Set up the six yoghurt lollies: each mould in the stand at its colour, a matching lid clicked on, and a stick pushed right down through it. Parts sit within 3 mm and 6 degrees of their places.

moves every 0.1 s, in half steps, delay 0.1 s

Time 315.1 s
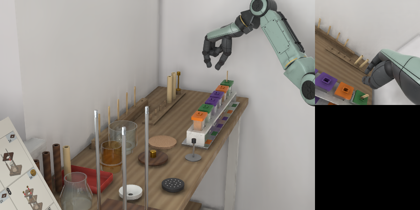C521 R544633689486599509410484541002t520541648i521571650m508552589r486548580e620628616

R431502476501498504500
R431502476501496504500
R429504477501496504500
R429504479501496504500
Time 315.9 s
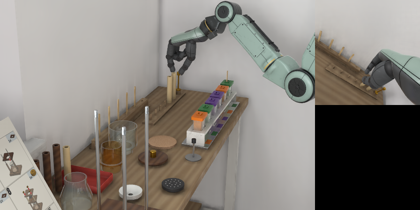C521 R512634679482598508409481536002t520541648i521571650m508552589r486548580e607625617

R429504477502496506500
R429504479501496504500
R434506481501496504500
R437510483
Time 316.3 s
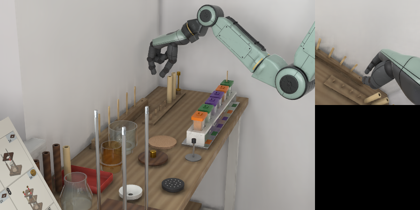C521 R496635674480598509408478533002t520541648i521571650m508552589r486548580e600623618

R438518487
R446522493
R455524496
R468520497
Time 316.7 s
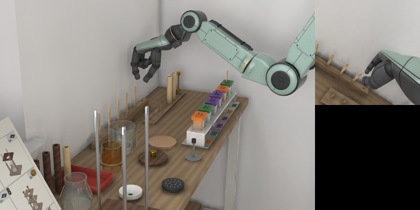C521 R484640672479597508408478533002t520541648i521571650m508552589r486548580e594620618

R481514499
R489506499
hold
hold
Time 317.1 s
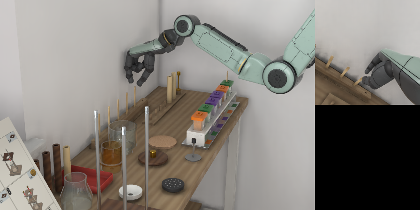C521 R481642671479597509408477533002t520541648i521571650m508552589r486548580e592619619

hold
R501504502
R501508502
R500510500
R502508499
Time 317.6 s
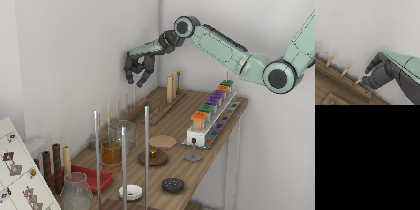C521 R481643671479597509409477533002t520541648i521571650m508552589r486548580e592619618

R502508499
R500510500
R500510500
R500510500
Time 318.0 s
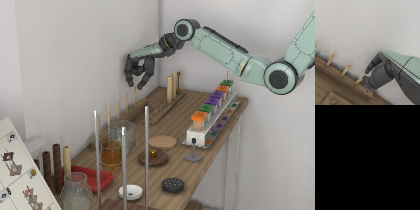C521 R481645671479597509408477533002t520541648i521571650m508552589r486548580e593620618

R500510500
R500510500
R500508500
R500508500
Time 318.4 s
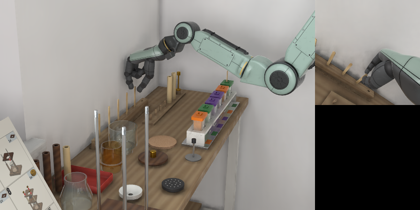C521 R481648671479597509408477533002t520541648i521571650m508552589r486548580e593620618

R500506500
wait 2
Rt500501501
Rt500503501i500497501
Rt500504500
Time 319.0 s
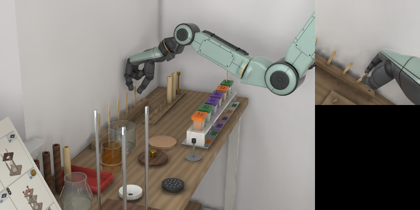C521 R481649671479597509409477533002t520541648i521571650m508552589r486548580e594620618

Rt500506500i501496500
Rt500505500i501494500
Rt500504500i501494500
Rt500501500
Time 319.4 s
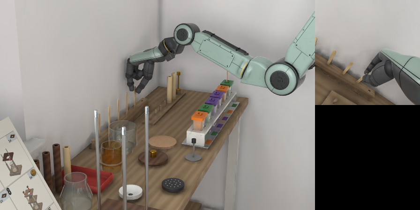C521 R481649671479597509409477533000t520547649i522567651m508552589r486548580e594620618

Rt500507498i501493497m500500499r500500499
Rt501513495i502488495m500500496r500500496
Rt501517494i502486494
Rm500500496r500500496
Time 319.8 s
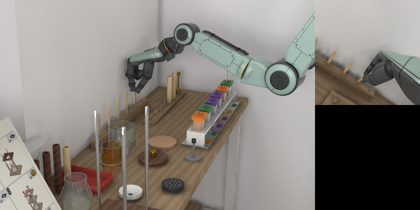C521 R481649671479597509408477533000t520548649i522564650m508552588r486548578e594620618

Ri503485494m500500496r500500497
Rt502514495m500500496r500500497
Rm500500496r500501497
Rm500500496r500501497
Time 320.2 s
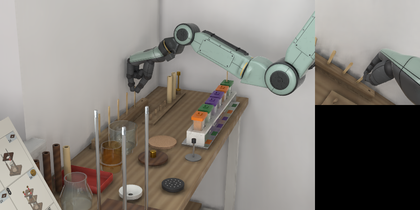C521 R481649671479597509409477533000t520550648i523565650m508552582r486548574e594620618

R500498500
R500492500m500500497r500501497
R500486500
R500484500i501485494m500501498r500501498
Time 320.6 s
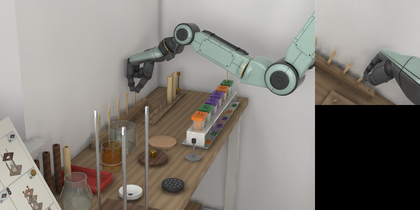C521 R481648671479597509408477533000t520549648i524565650m508552578r486549570e593620618

R502482499
R502482499t502514495m500501499r500502499
R500484500
R500486500
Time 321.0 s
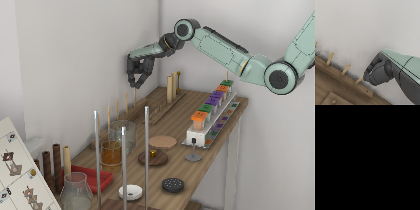C521 R481644671479597509409477533000t519549648i522565650m508554576r486551568e593619618

R500486500
R500486500
R500488500
hold
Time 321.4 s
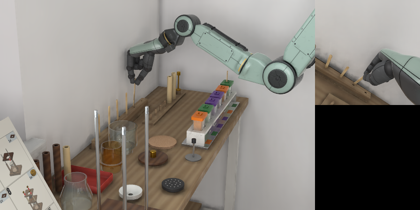C521 R481641671479597509409477533000t519549648i522564650m508554576r486552568e592619619

hold
hold
R502492499
R505482496
R510468497
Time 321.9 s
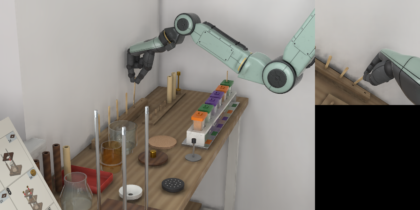C521 R481639671479597509409477533000t519549648i522564650m508554576r486552568e592619619

R513460496
R520450498
R529448498499504496500
R534452496498508494500
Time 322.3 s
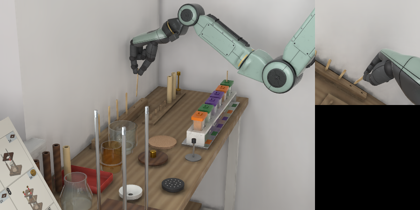C521 R484631671478597509409477533000t519549648i522564650m508554576r486552568e592619619

R539458497498510492500
R546466499497510490500
R553470503498508492500
R560480506498506494500
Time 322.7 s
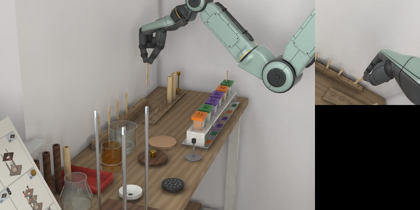C521 R495621670484598509410482540000t519549648i522564650m508554576r486552568e593619620

R564490506
R569496509
R570500513
R571500515
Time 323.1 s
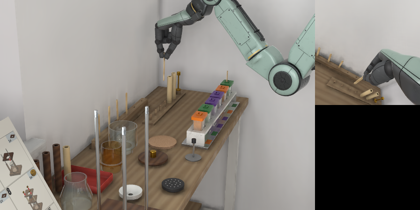C521 R507619672486599509411483542000t519549648i522564650m508554576r486552568e598621619

R571500515
R570500513
R570500513
R570500513
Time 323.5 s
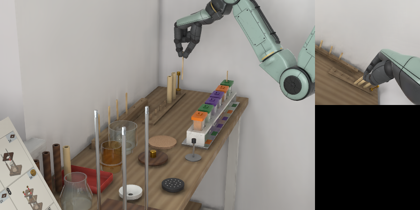C521 R523618675486599509411483542000t519549648i522564650m508554576r486552568e607625618

R568500514
R568502514
R570502511
R567504510
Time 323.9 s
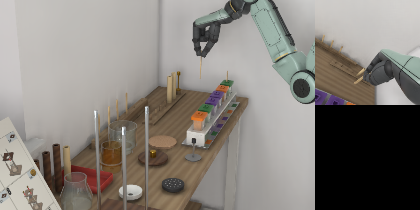C521 R541618678486599509411483542000t519549648i522564650m508554576r486552568e616627616

R561506509
R552512506t504515495
R538514503
R525516501
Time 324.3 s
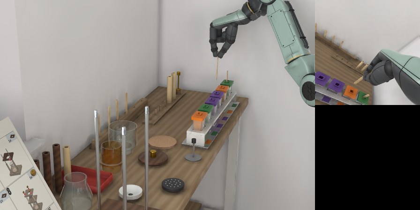C521 R552620680486599509411483542000t519549648i522564650m508554576r486552568e621628614

R516514497
R508508498499502498500
hold
R500500500
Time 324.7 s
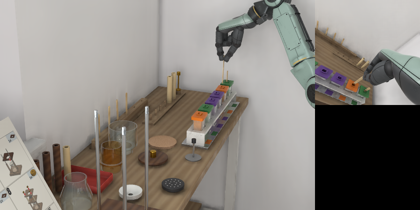C521 R556623679486599509411484543000t520549648i522564650m508554576r486552568e624629611

hold
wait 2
R500502500502498499500
R500504500
R499508498502498501500
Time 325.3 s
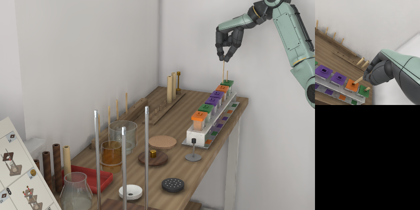C521 R556623679487599509411484542000t520549648i522564650m508554576r486552568e624629611

R499508498502498501500
R499508498502498499500
R500510500
R500512500
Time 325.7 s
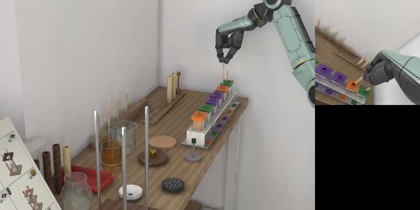C521 R556625679487599511410483541000t520549648i522564650m508554576r486552568e625630609

R500512500
R500510500
R500508500
R500510500
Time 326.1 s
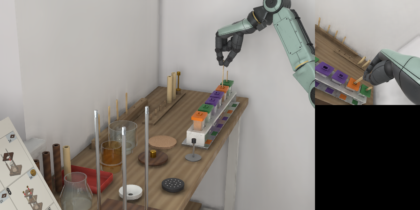C521 R556627679487599510410483541000t520549648i522564650m508554576r486552568e625630608

R500510500
R502510499
R502510499
R500510500
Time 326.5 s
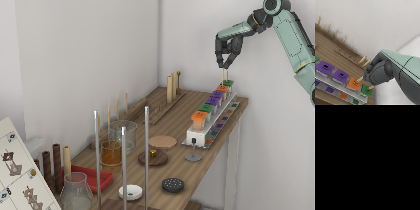C521 R556630679487599510410483541000t520549648i522564650m508554576r486552568e626630606

R500510500
R500510500
R500510500
R500510500
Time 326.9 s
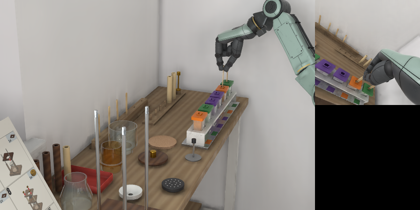C521 R556632679487599510410484541000t520549648i522564650m508554576r486552568e627631605

R500510500
R500510500
R500510500
R500510500
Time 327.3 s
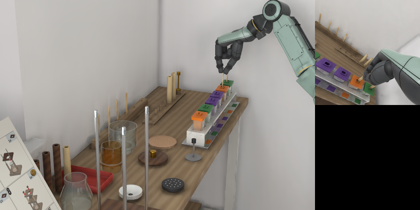C521 R556634679487599510410484541000t520549648i522564650m508554576r486552568e628631604

R499510498
R499512498
R500512500
R500510500
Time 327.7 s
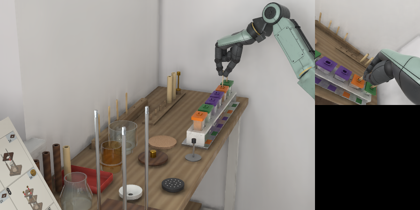C521 R556636679487599510410484541000t520549648i522564650m508554576r486552568e628631603

R502510499
R502510499
R500510500
R500510500
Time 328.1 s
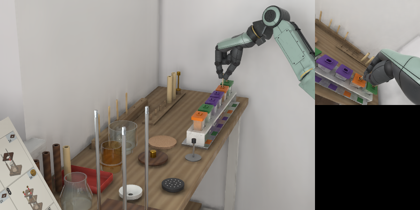C521 R557639679487599511410483541000t520549648i522564650m508554576r486552568e629631601

R500510500
R500510500
R500510500
R500510500
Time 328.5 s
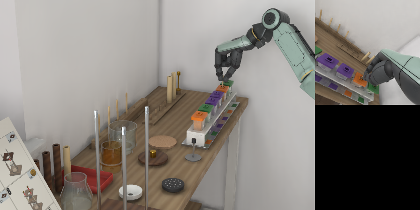C521 R556641679487599510410483541000t520549648i522564650m508554576r486552568e630631600

R500500500
hold
hold
hold
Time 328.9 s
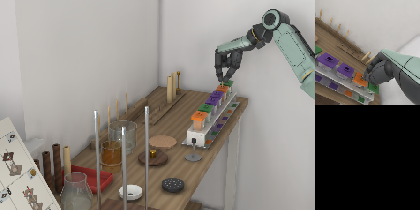C521 R556641679487599511410483541000t520550648i522565650m508554576r486552568e630631600

hold
hold
hold
R500502500
R500504500
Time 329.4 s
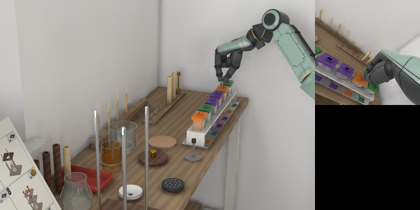C521 R556641679487599511410483541000t520550648i522565650m508554576r486552568e630631600

hold
R500504500i502486495
hold
R500506500
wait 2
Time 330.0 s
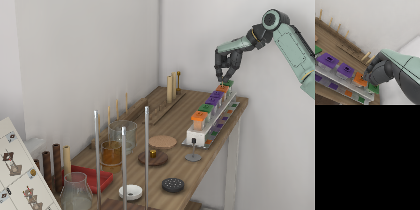C521 R556641679486598511410483541000t520550648i522565650m508554576r486552568e630631600

hold
R500500500
hold
hold
hold
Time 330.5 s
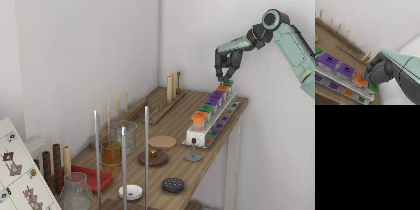C521 R556641679487599511410483541000t520550648i522565651m508554576r486552568e630631600

R500500500
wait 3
Rt502510496i502489496
Rt501503499i501497499
Rt500499500i500501500
hold
Rt500499500i499501500
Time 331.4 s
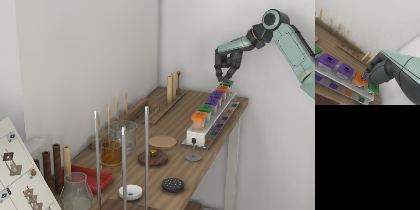C521 R556641679487599511410483541000t520549648i522566651m508554576r486552568e630631600

hold
Rt500497500i499503500
Rt500493500i499506499m500500502r500498504
Rm500499508r500497507
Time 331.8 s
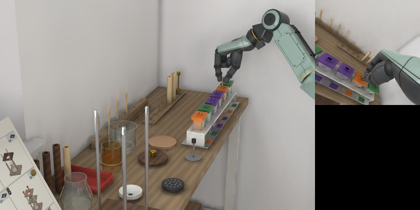C521 R556641679487599511410483541000t519547648i521569651m508554576r486552568e630631600

Ri500502500m500500507r500497508
Rm500500504r500499506
Rm500498505r500499505
Rm500498505
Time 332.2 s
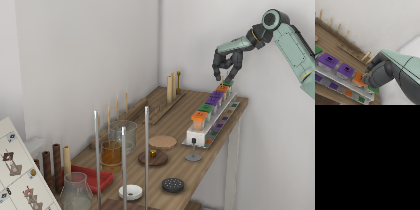C521 R556641679487599510410483541003t519541648i521572650m508553583r486549576e630631600

Rr500500502
Rm499501502
R500498500m499501502
R500492500
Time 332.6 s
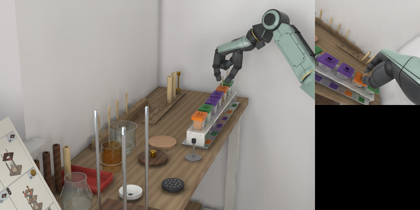C521 R556641679487599511410483541001t519541648i521572650m508552588r486548579e630631600

R500484500
R498474499
R493468498
R487470498
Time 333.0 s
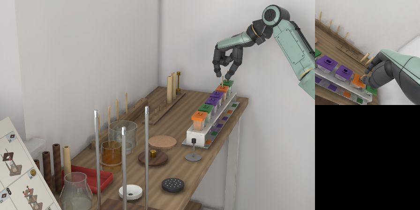C521 R556636679487599511410483541002t519541648i521572650m507552589r486549579e628631603

R482476495
R475484493
R466490491501498502500
R454496486
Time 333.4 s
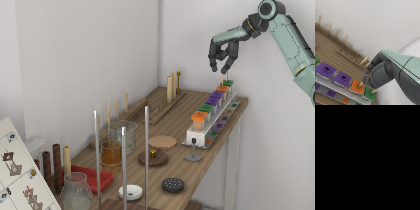C521 R551632677487599511410483540002t519541648i521572650m507552589r486549579e626631605

R445500483499498502500
R436504481499498502500
R431504478501498504500
R429504479501498504500
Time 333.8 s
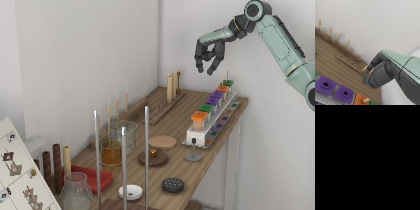C521 R538632673485598510410482539002t519541648i521572650m507552589r486549579e622630607

R429502479499498504500
R431502478499496504500
R429502479
R429504479501498502500
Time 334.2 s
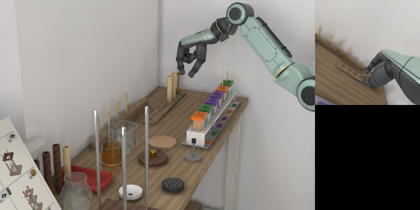C521 R522633668483598509409481537002t519541648i521572650m507552589r486549579e617629609

R429502477499498504500
R429502479499498504500
R429502479501498504500
R427502479501498504500
